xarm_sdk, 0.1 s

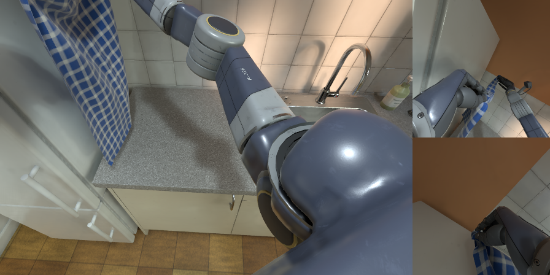R 886 -356 657, 95 31 4, 31 -95 2, 0, tips 16 40 125, 22 53 127, 2 47 126, -12 47 122, -28 49 109. L 651 -93 686, 23 -90 -37, -95 -13 -28, 0, tips 15 -40 125, 21 -52 126, 5 -52 126, -12 -47 122, -27 -49 109. Camera 90 -51 764, 47 -42 -77, -67 -75 0
right.set_servo_cartesian([886.4, -356.0, 656.8, 26.8, -87.5, 171.4])
right.set_gripper_position(0)
right.move_thumb(16.0, 40.3, 125.2)
right.move_index(21.7, 53.3, 126.5)
right.move_middle(2.1, 47.1, 125.8)
right.move_ring(-12.2, 47.0, 121.8)
right.move_little(-27.8, 48.7, 109.1)
left.set_servo_cartesian([651.0, -93.5, 686.4, -143.4, -62.3, -115.6])
left.set_gripper_position(0)
left.move_thumb(14.6, -40.4, 125.2)
left.move_index(21.3, -52.3, 126.2)
left.move_middle(4.9, -51.8, 126.1)
left.move_ring(-12.4, -46.9, 122.0)
left.move_little(-27.1, -48.5, 109.3)

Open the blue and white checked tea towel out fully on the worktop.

right.set_servo_cartesian([886.0, -357.2, 656.9, 27.1, -87.5, 171.1])
right.move_thumb(19.8, 78.2, 104.5)
right.move_index(18.7, 30.0, 116.1)
right.move_middle(5.5, 36.8, 119.8)
right.move_ring(-12.2, 47.4, 121.8)
right.move_little(-27.7, 49.4, 109.1)
left.set_servo_cartesian([650.6, -94.5, 686.7, -143.9, -62.9, -115.2])
left.move_thumb(19.7, -78.0, 105.6)
left.move_index(18.9, -31.0, 116.2)
left.move_middle(5.0, -39.6, 119.5)
left.move_ring(-12.4, -47.7, 121.9)
left.move_little(-27.0, -48.5, 109.4)
